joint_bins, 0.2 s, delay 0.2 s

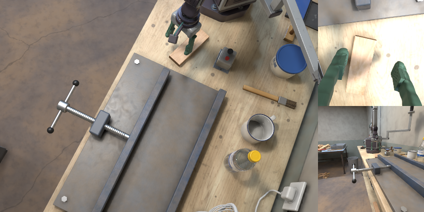R joints -34 42 142 -1 -12 12, 253 172 996, 11 8 -99, 40 -92 -3, 72. Camera 532 578 1949, -14 -22 -96, -94 34 6

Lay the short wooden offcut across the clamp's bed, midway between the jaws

124 131 129 125 129 133 185
